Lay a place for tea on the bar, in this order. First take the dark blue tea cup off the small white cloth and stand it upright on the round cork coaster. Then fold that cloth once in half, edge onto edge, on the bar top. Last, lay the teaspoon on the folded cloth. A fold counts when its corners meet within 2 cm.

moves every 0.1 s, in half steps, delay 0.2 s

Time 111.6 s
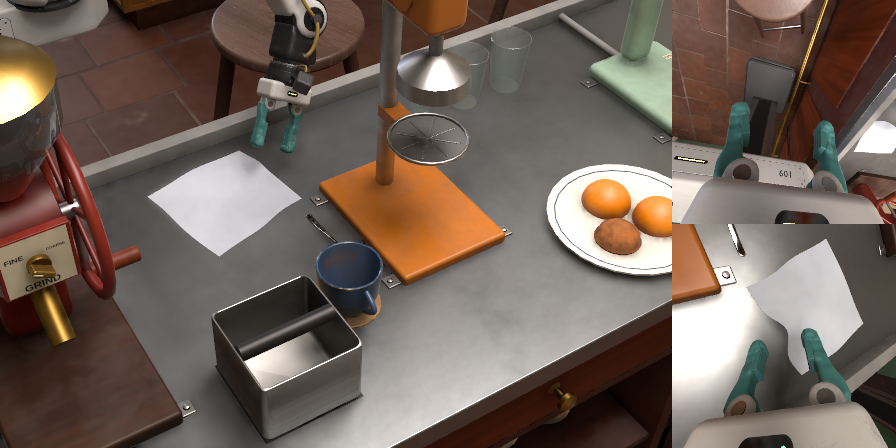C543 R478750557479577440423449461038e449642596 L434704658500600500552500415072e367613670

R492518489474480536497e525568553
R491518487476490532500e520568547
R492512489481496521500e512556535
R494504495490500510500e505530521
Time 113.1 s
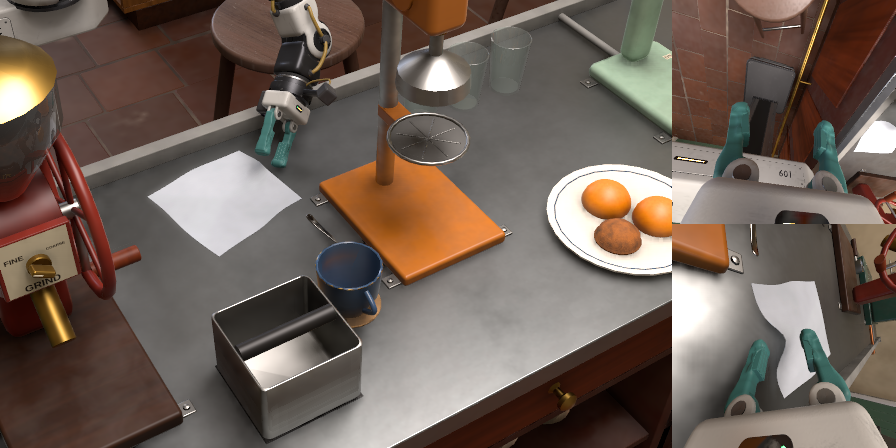C543 R477754554473553420455419462035e454659613 L434704658500600500552500415072e367613670

R490498490e500506507
R483498480e499508513
R482498478e498504511
R482498478e499502506
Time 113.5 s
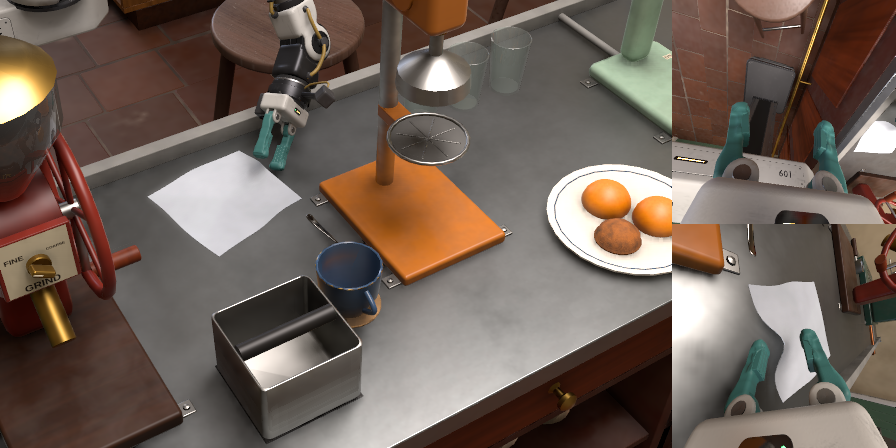C543 R476754552473553420455419462035e454659613 L434704658500600500552500415072e367613670

R482498478e499502506
R483498483e499502506
Re499502506
R496498498
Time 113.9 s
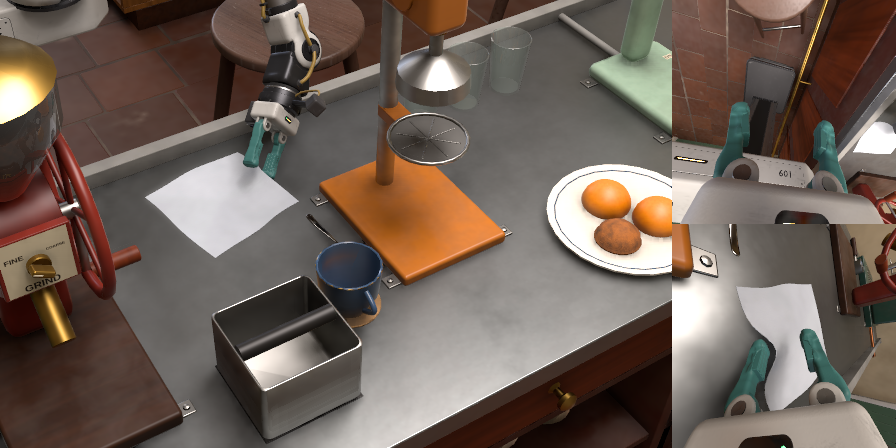C543 R473754548473553420455419462035e454660615 L434704658500600500552500415072e367613670

hold
hold
R497504500500500500483
R497510500500500500472
R498512501
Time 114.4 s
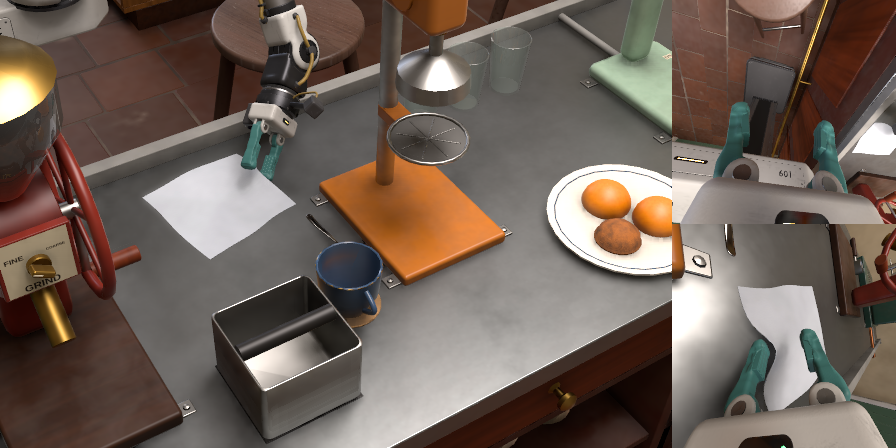C543 R473755547473553420455419462035e454660616 L434704658500600500552500415072e367613670

R498514501500500500466
hold
hold
R497496502
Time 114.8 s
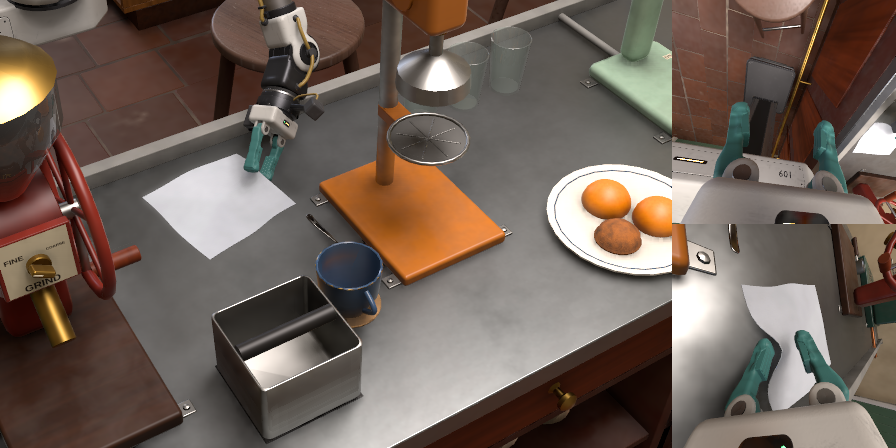C543 R473757547473553420455419462014e455662616 L434704658500600500552500415072e367613670

R497494502502500499500
R498488504509500491500
R499476506516500481500
R499464506522500472500
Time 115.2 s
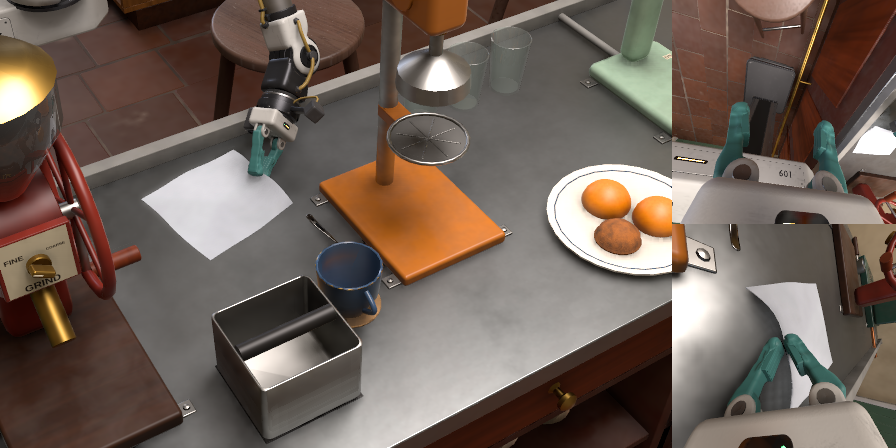C543 R473757547473553420455419461002e455662616 L434704658500600500552500415072e367613670

R498458504528500466500
R493460500531500464500
R488462494531500464500
R486464490530502467500
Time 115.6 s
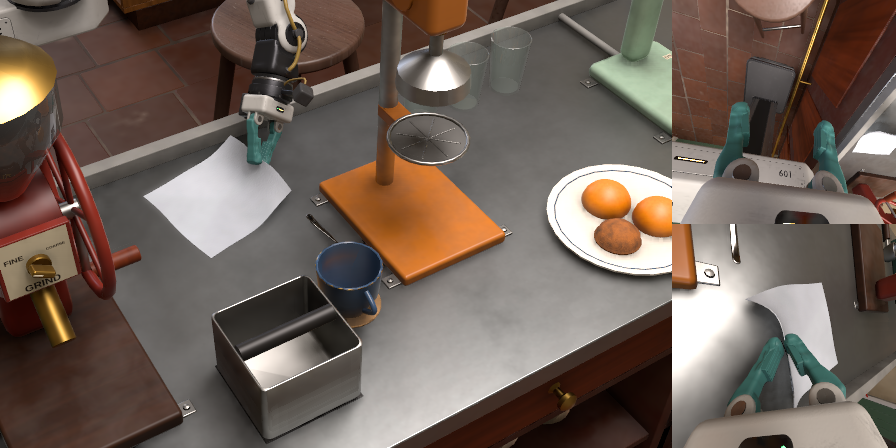C543 R473751548483567427444433452002e450648614 L434704658500600500552500415072e367613670

R485466489532500465500
R481474487531500464500
R477484484531500464500
R473492482531500464500
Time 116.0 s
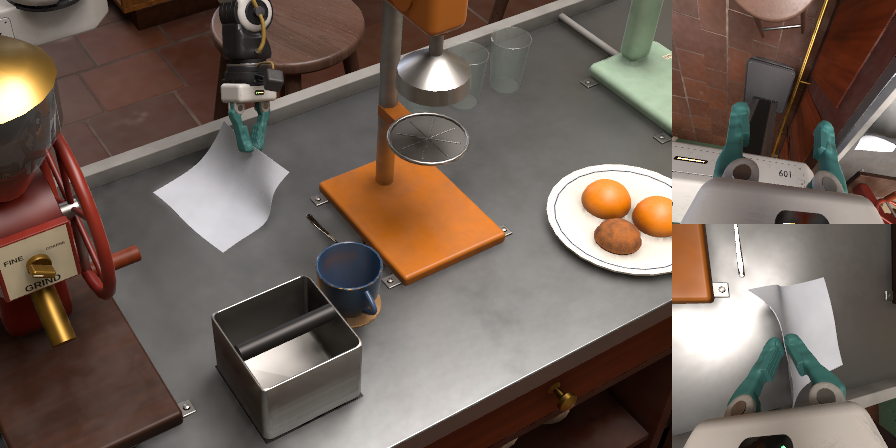C543 R471744547502583445430462440002e441633607 L434704658500600500552500415072e367613670

R471496479531500464500
R471500479531500464500
R471504479531500464500e480498416
R472508481531500464500
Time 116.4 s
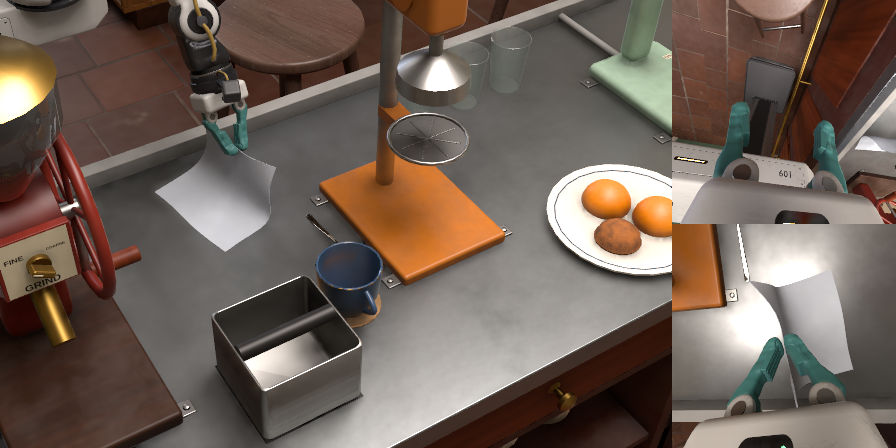C543 R466741542529590467424501435002e435626595 L434704658500600500552500415072e367613670

R472512481531498464500
R472516481532498463500
R475518481529500465500
R477516484524500471500
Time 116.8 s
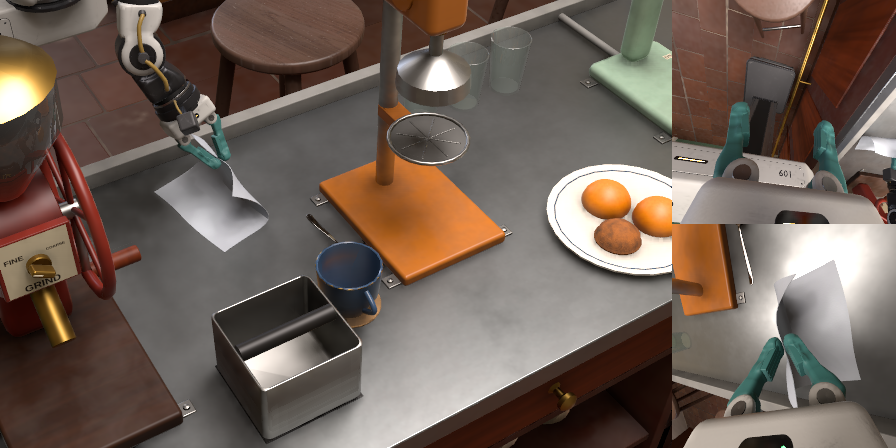C543 R460743538553584487429536439002e433628578 L434704658500600500552500415072e367614670

R481510491518500480500
R489504495509500489500
hold
hold
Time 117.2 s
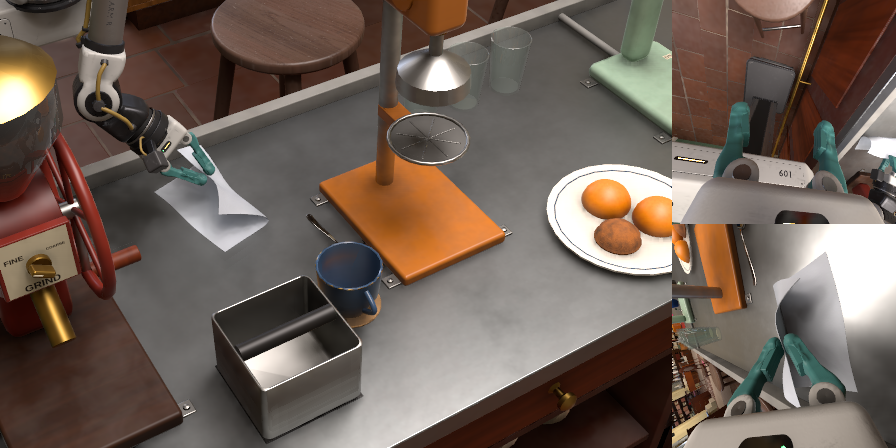C543 R456746535568573501438558447002e433637564 L434704658500600500552500415072e367614670

hold
hold
hold
hold
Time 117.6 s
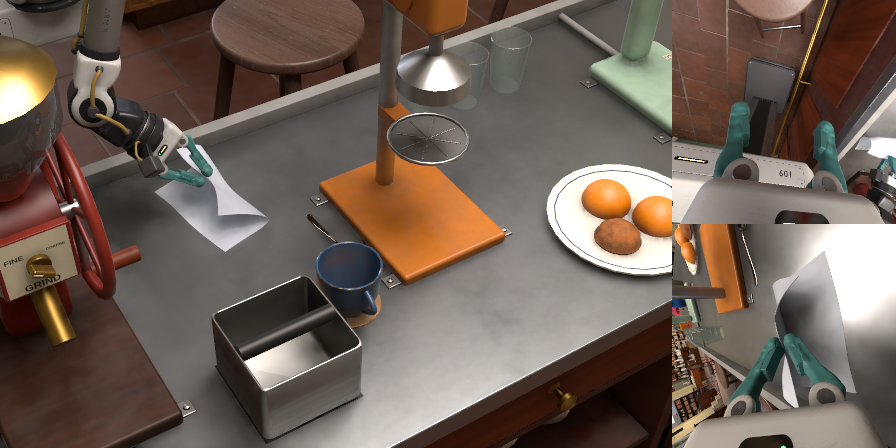C543 R455746534571571502440562449002e433638562 L434704658500600500552500415072e367614670

R500500503
hold
hold
hold
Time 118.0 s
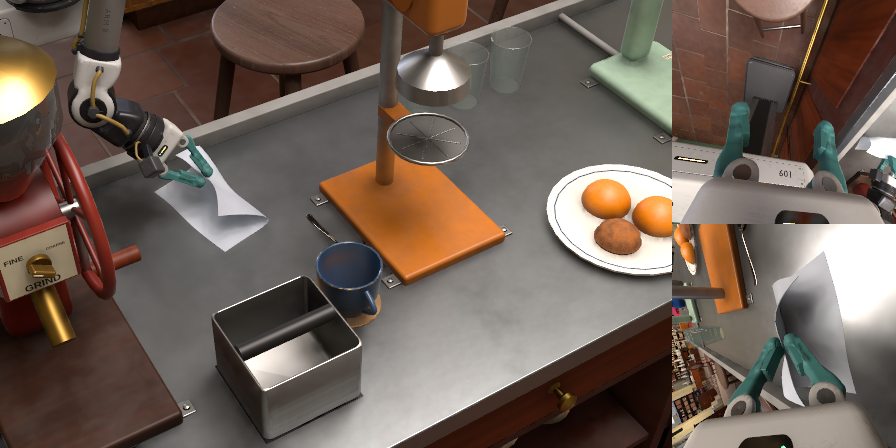C543 R455746534571571502440561449002e433638562 L434704658500600500552500415072e367614670

hold
hold
hold
hold
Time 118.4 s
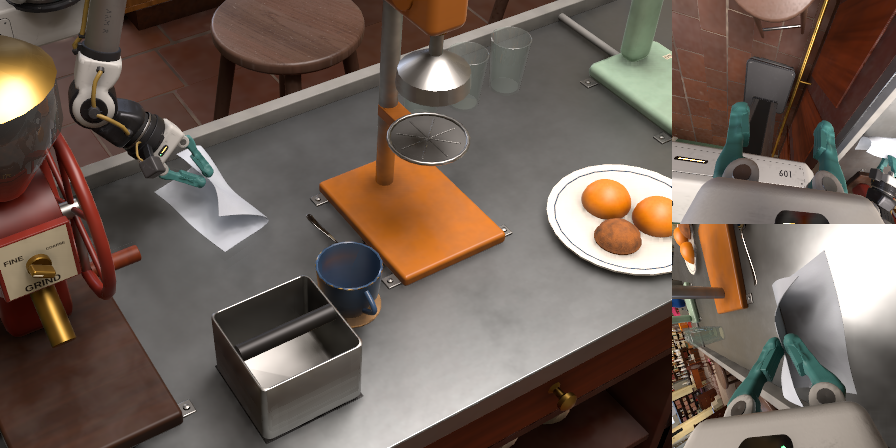C543 R456746534571571502440561449002e433638562 L434704658500600500552500415072e367614670

hold
hold
R494504495505498494500
R488512486509498489500
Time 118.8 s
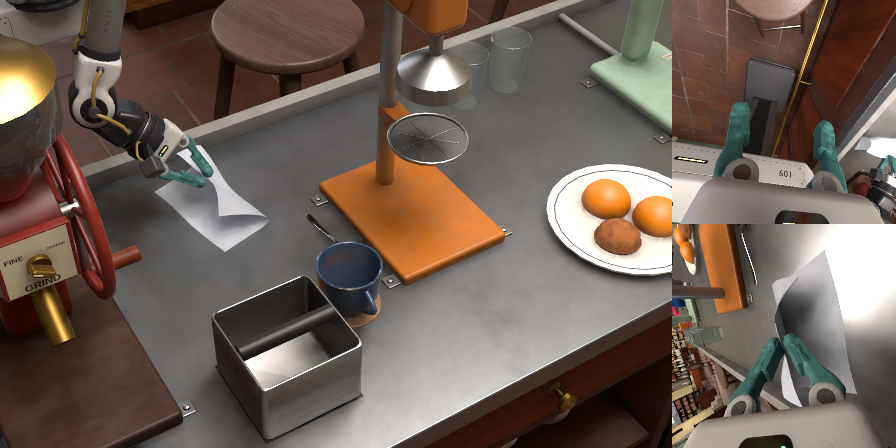C543 R456746534571571502440561449002e433638562 L434704658500600500552500415072e367614670

R482520478514496485500
R480524478516496481500
R479526481515496482500
R480524485512498486500
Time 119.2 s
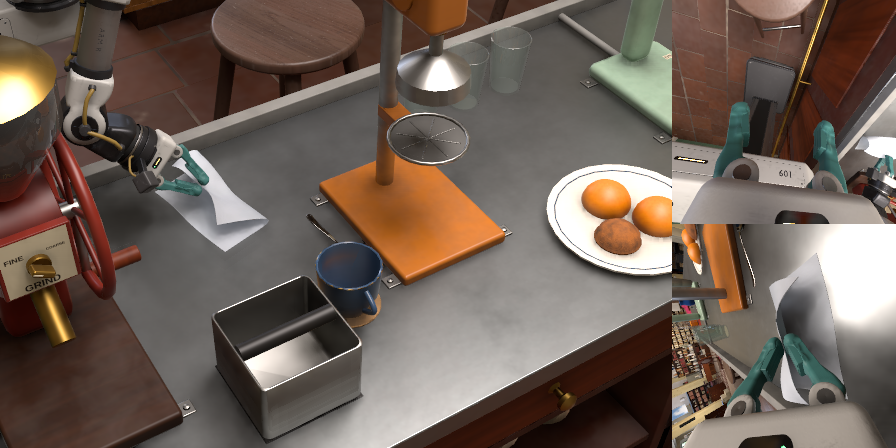C543 R454749532575566508445568452002e432644556 L434704658500600500552500415072e367614670

R485522489508500490500
R491518494504500495513
R494512499
R497502500502500499500
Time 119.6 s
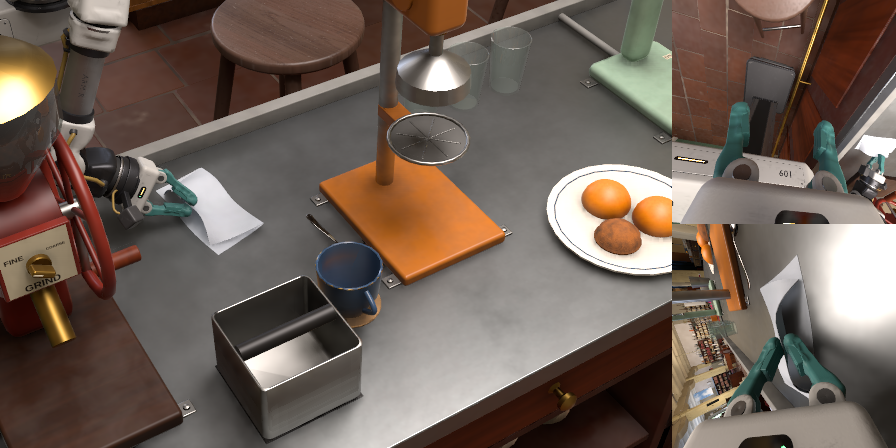C543 R450755528581556515454578457002e429655547 L434704658500600500552500415072e367613670

hold
hold
hold
R496498501
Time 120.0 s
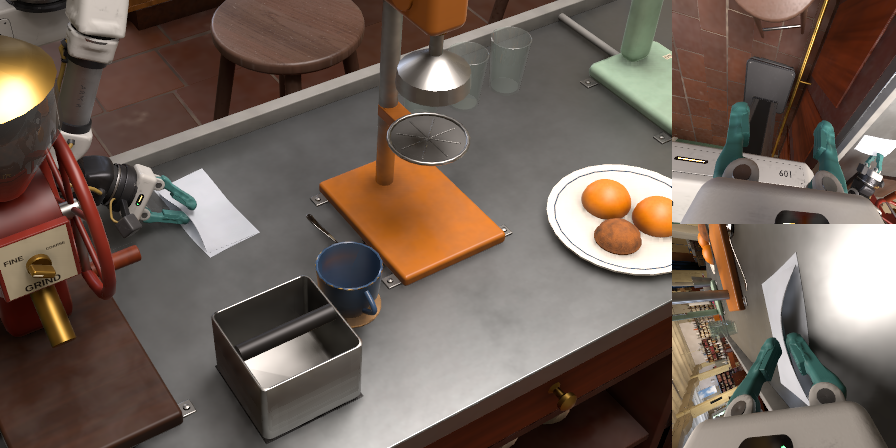C543 R449756527582555516455579458007e429657545 L434704658500600500552500415072e367613670

R482496495
R469490490497500502503
R469470490486500515500
R483452497475502527503
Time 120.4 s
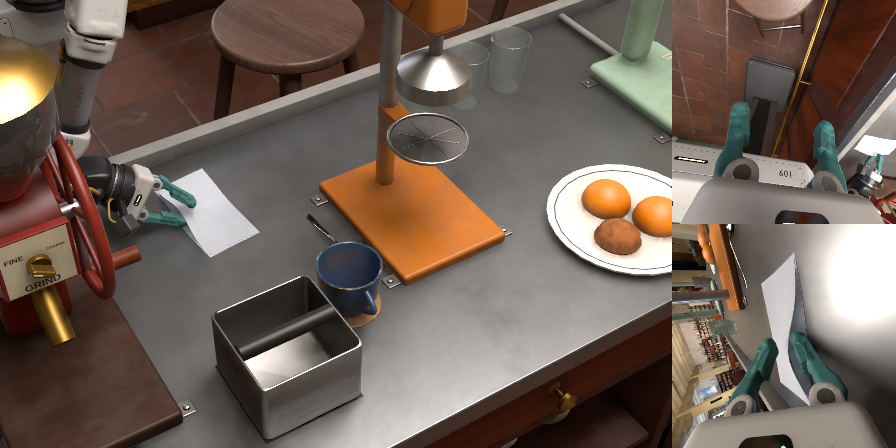C543 R448756527582555516455579458015e428657545 L434704658500600500552500415072e367614670

R509446509466504536500e521402583
R537450518461508539500
R565464530461514539500
R586476540461520539503
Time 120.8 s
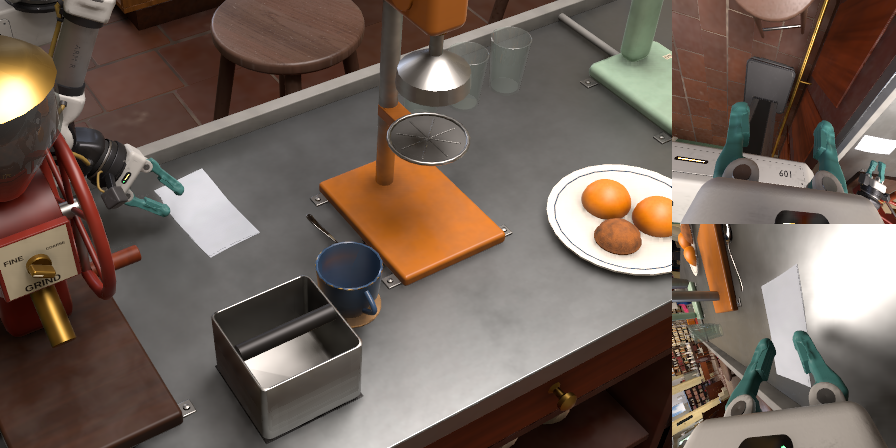C543 R445748526571570505442562448021e431643555 L434704658500600500552500415072e367613670

R595484538463522538500
R599490530464520535500
R602502509471516528500
R599516484479510519500
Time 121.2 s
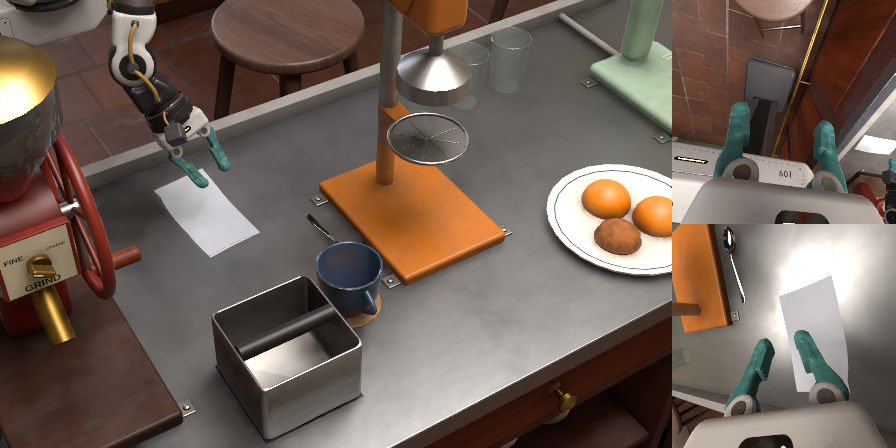C543 R462743532548584475422527444024e435629581 L434704658500600500552500415072e367613670

R597528461488506514500
R588532448493502507500
R578530448495500503500
R570526453495500503500
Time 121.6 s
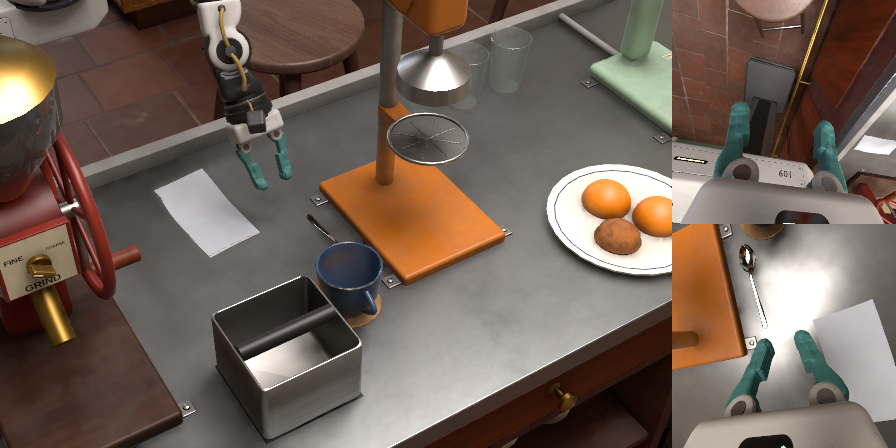C543 R483746529530586458415505448024e445637589 L434704658500600500552500415072e367613670

R553518468
R536510478497500500500
R516502489
R505498497
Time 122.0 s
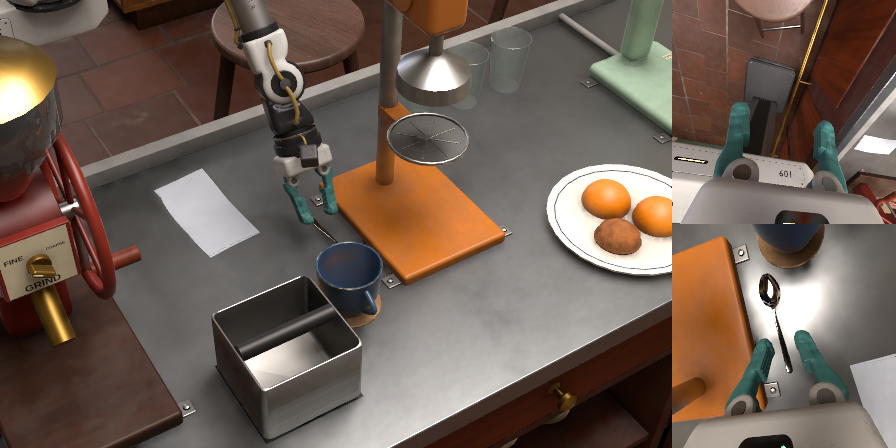C543 R498753519527586456415500448024e448647577 L434704658500600500552500415072e367613670

hold
hold
R499512496
R502526489
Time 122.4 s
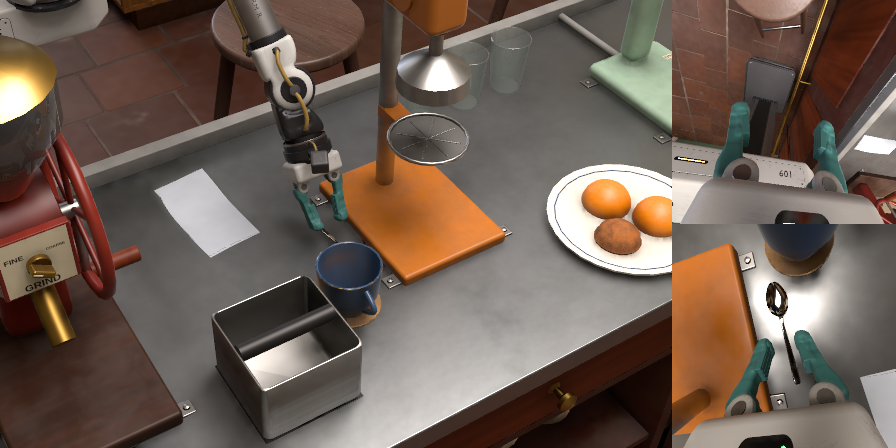C543 R501753518528585455415500448024e448649575 L434704658500600500552500415072e367613670

R502528489500502500500
R500524493
R497514500
hold
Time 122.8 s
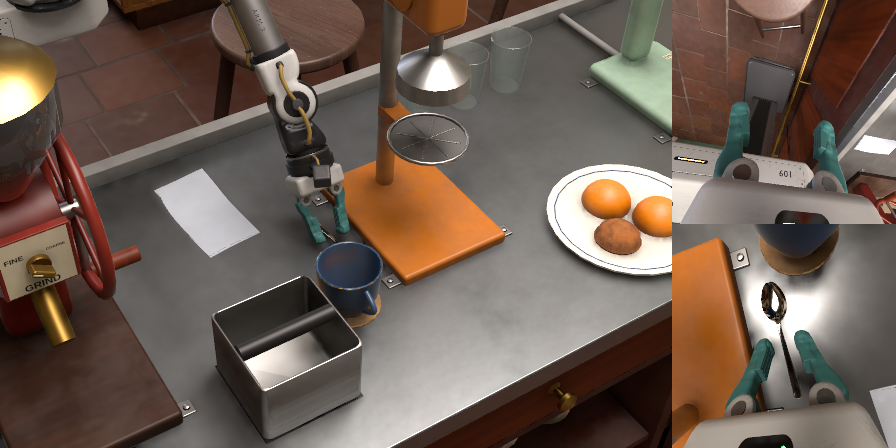C543 R502758516527585455414500448024e450654573 L434704658500600500552500415072e367613670

R497500500
R497500500500500500476
hold
hold
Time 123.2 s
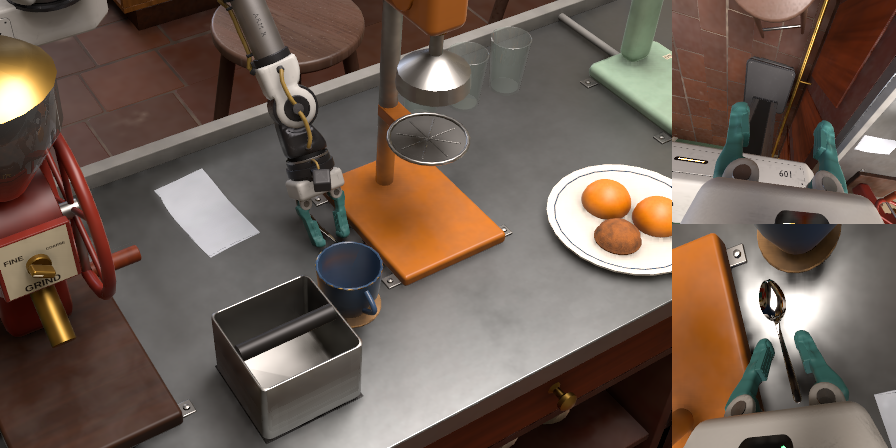C543 R502760516527585455414500449024e450656573 L434704658500600500552500415072e367613670

hold
hold
hold
R497494500
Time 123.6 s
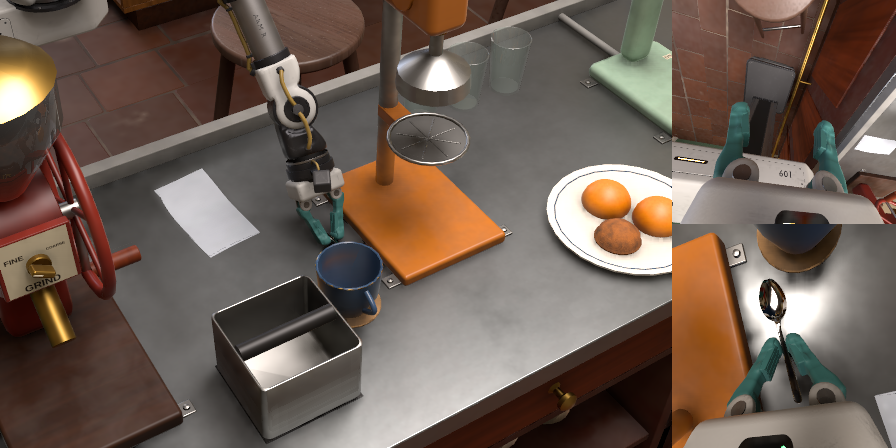C543 R502760516527585455414500448005e450656573 L434704658500600500552500415072e367613670

R497476500
R494458502
R475448510500498500500
R451448517
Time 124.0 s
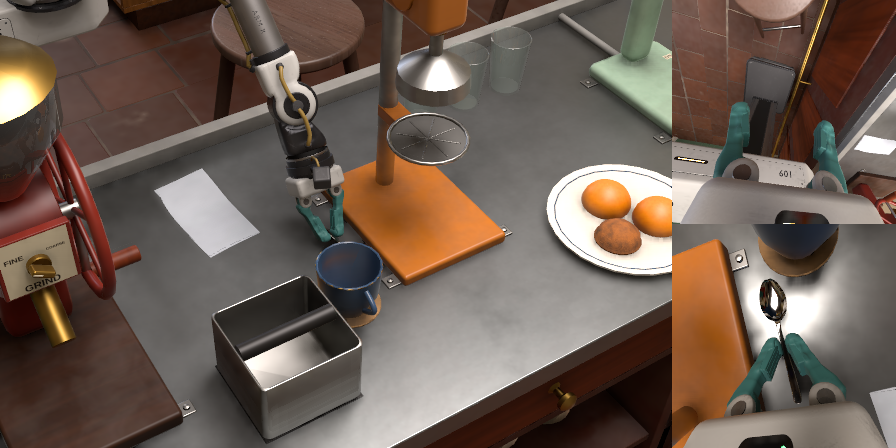C543 R502758515527585455414500449005e450654573 L434704658500600500552500415072e367613670

R425468526500496500500
R408492533
R399502534500496500500e508486563
R395500535500496500500
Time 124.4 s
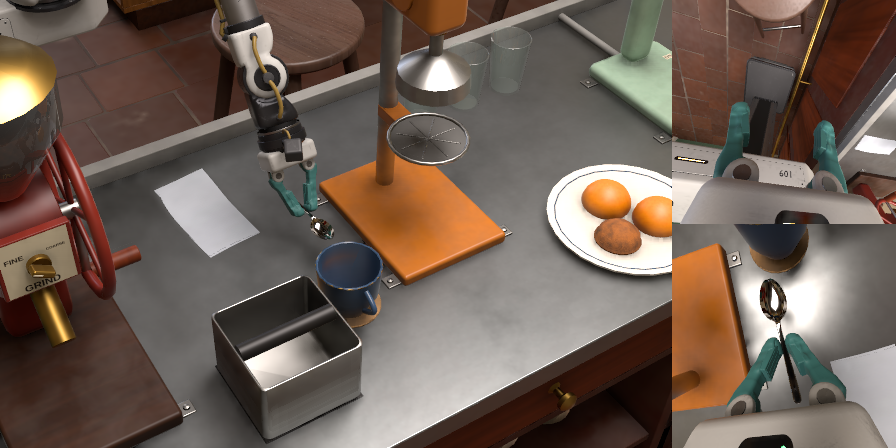C543 R490749520529585456416500446005e446643579 L434704658500600500552500415072e367613670

R394500533498496501500
R396502533498496501500
R404506530500496500500
R416512527500496500500
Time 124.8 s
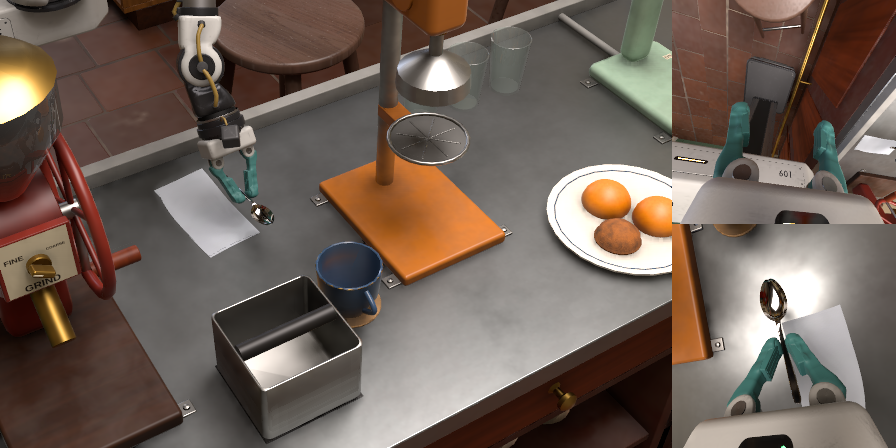C543 R470749526530585456417500444005e447640592 L434704658500600500552500415072e367613670

R445520516
R473524507
R490516502
hold
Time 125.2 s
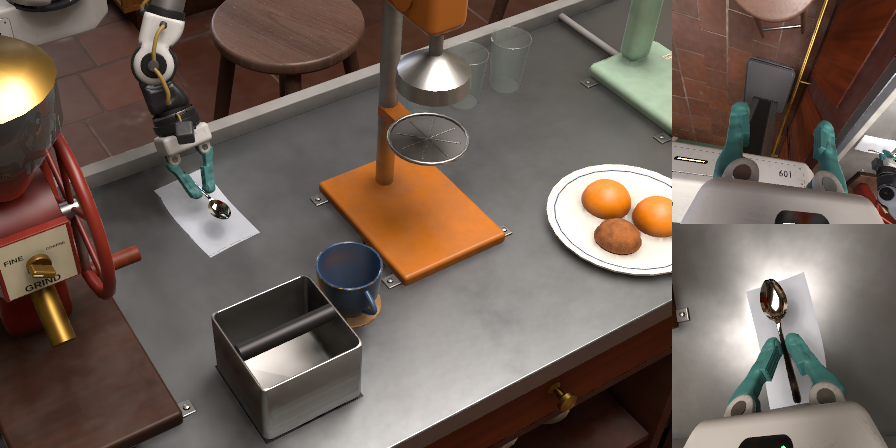C543 R453753532531585457419500442005e450644597 L434704658500600500552500415072e367613670

hold
hold
R498498501
R498500501
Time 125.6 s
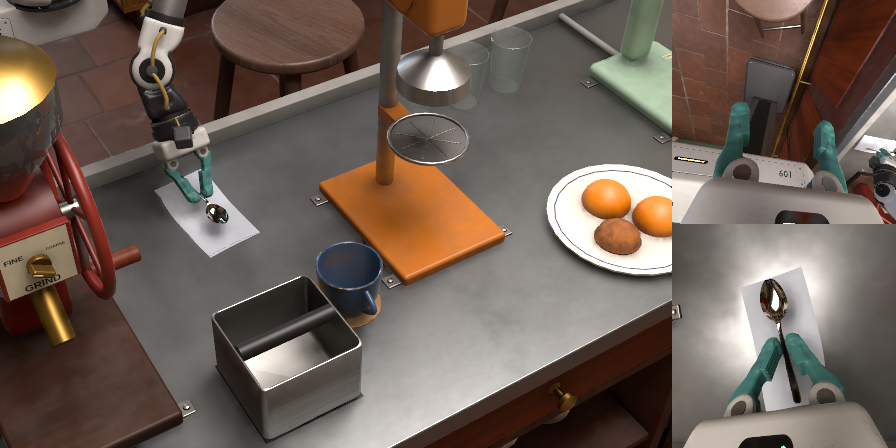C543 R453754532531585457419500442005e451646597 L434704658500600500552500415072e367613670

R497508500
R497516500
R497518500
R497516500500500500514
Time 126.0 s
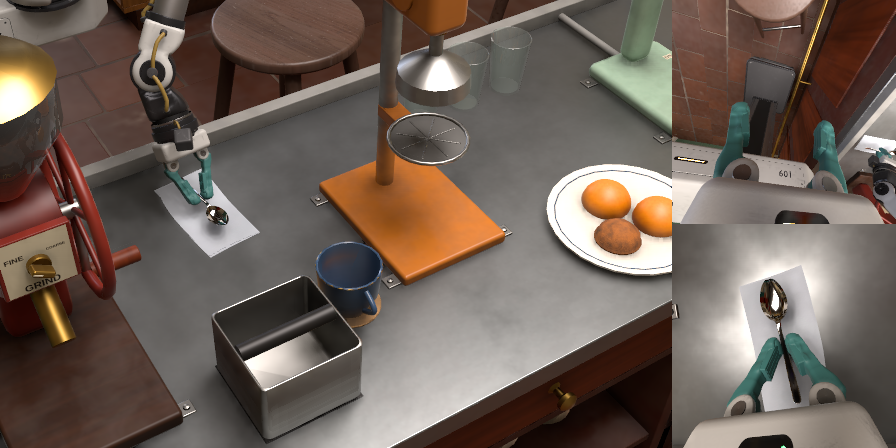C543 R453756532531585457419500442005e452647597 L434704658500600500552500415072e367613670

R497508500
hold
hold
hold
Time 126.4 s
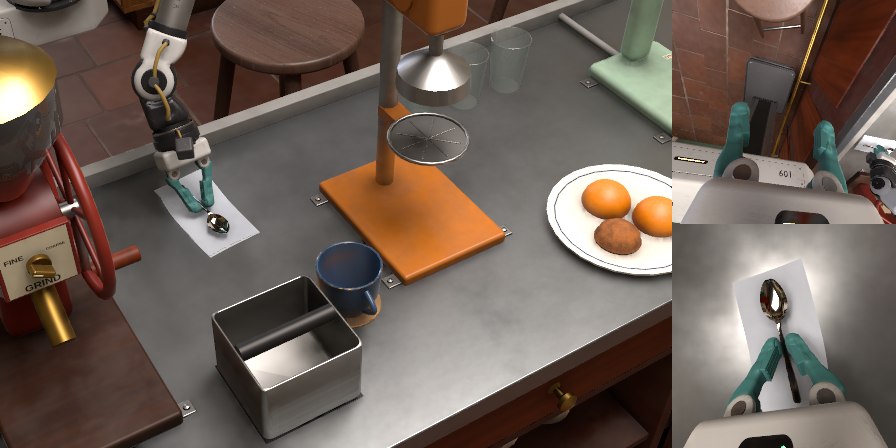C543 R453759532531585457419500442005e453651597 L434704658500600500552500415072e367613670

hold
R498496501
R498482501e491478494
R498464501500500500503
R500444503504500502500
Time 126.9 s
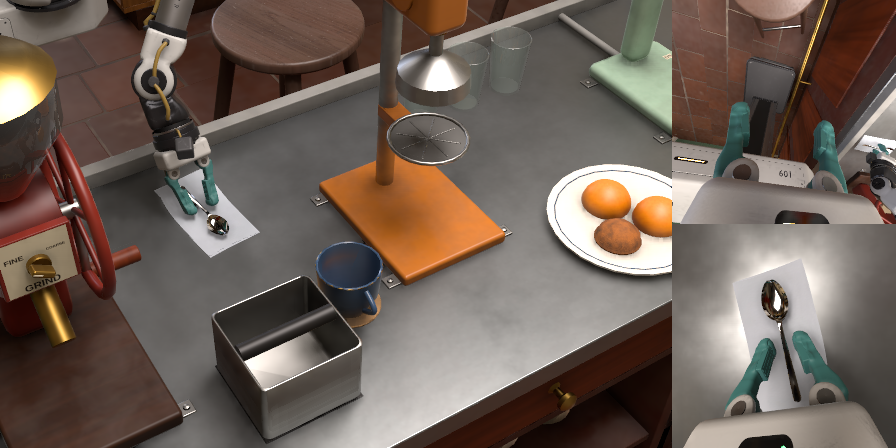C543 R453759532531585457419500442020e453651597 L434704658500600500552500415072e367613670

R501430504507500507511
R505434507511500509500
R504442509514500512500
R502450510515500514506
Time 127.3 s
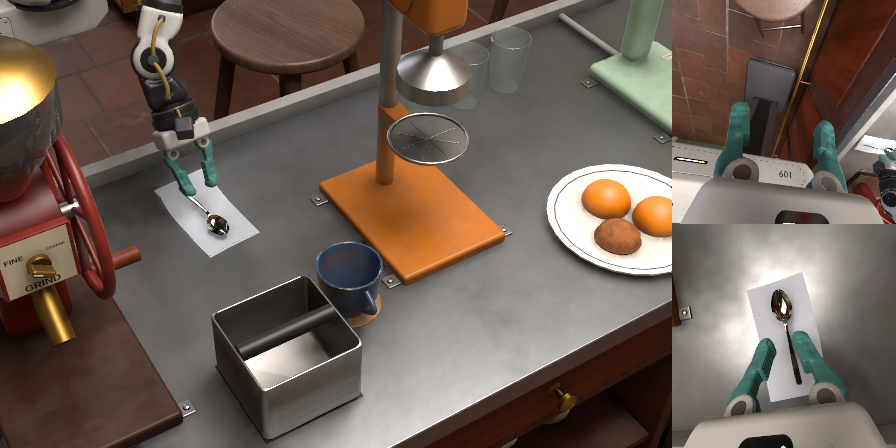C543 R454748532529587459419500442020e445637596 L434704658500600500552500415072e367613670

R503460508512500511500
R504468499506500505500
R505468494502500503500
R503472498503500505500
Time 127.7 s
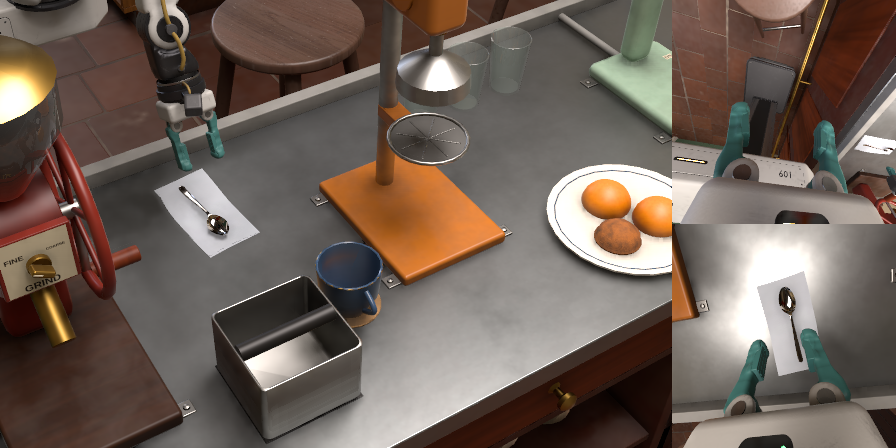C543 R455738535521593468419498442037e425621583 L434704658500600500552500415072e367613670

R502476503506500505500
R502478506508500504500
R502478506508500504503
R503476505506500505500
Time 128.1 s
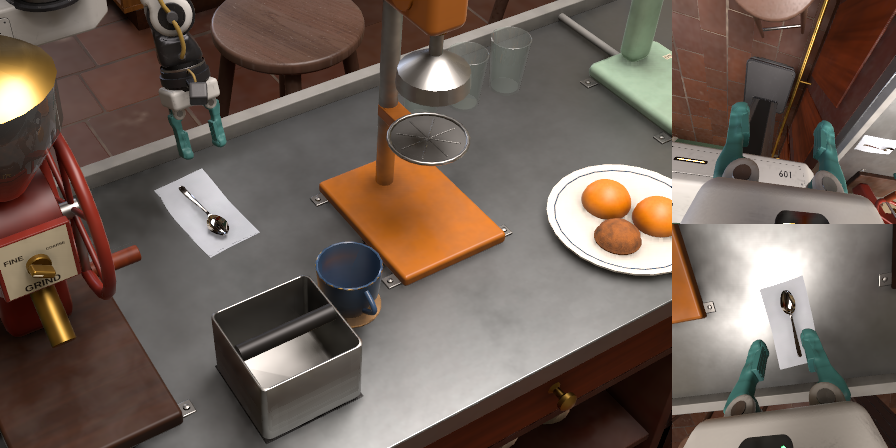C543 R456733534518594470419496442037e412617574 L434704658500600500552500415072e367613670

R503478505506500505500
hold
R498496501
hold
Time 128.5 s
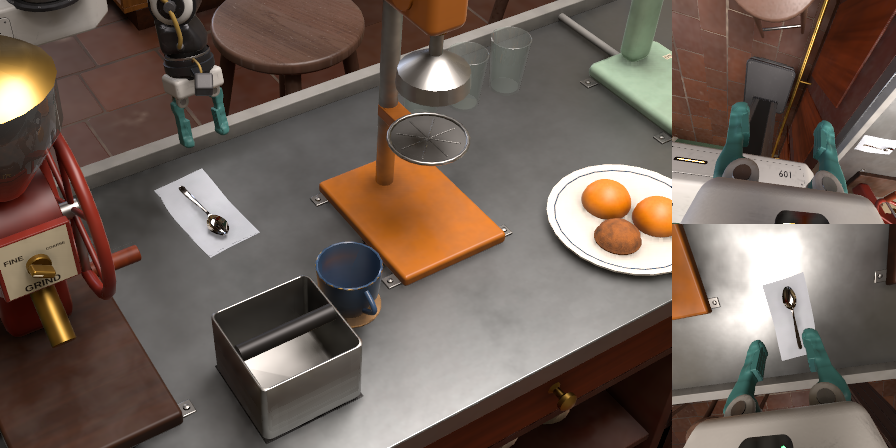C543 R456728535514596474419496441040e407616573 L434704658500600500552500415072e367613670

hold
hold
hold
hold
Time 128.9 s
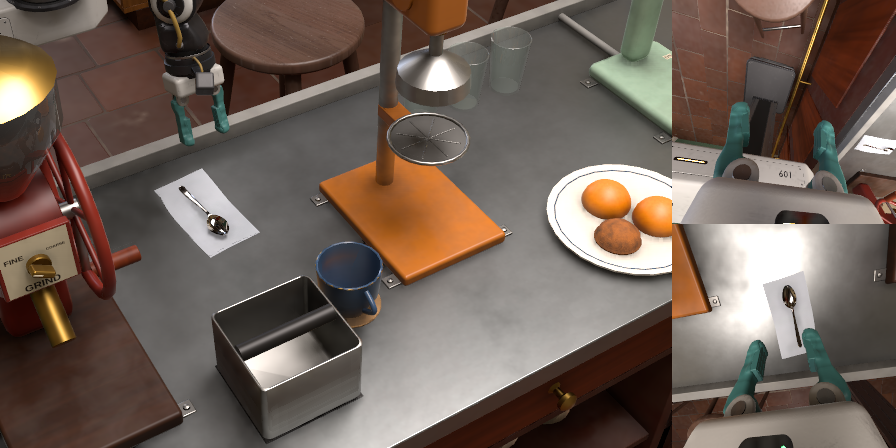C543 R457727535513596476419496441040e407616572 L434704658500600500552500415072e367613670

hold
hold
hold
hold
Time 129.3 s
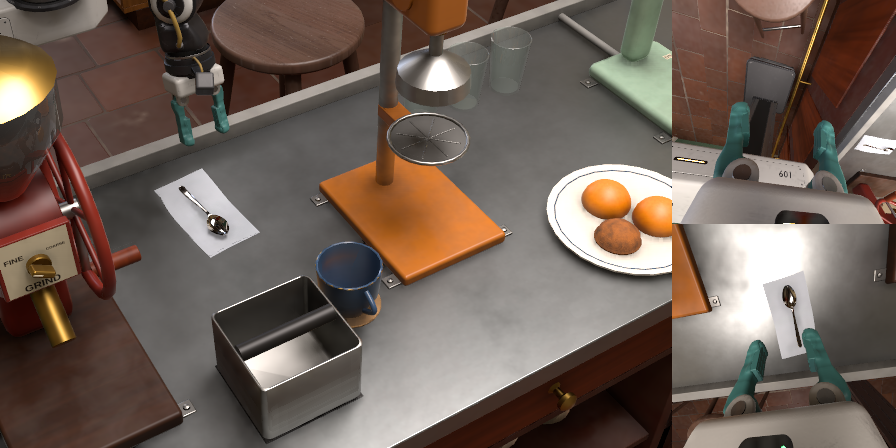C543 R457727535513596476419496441040e407616572 L434704658500600500552500415072e367613670

done
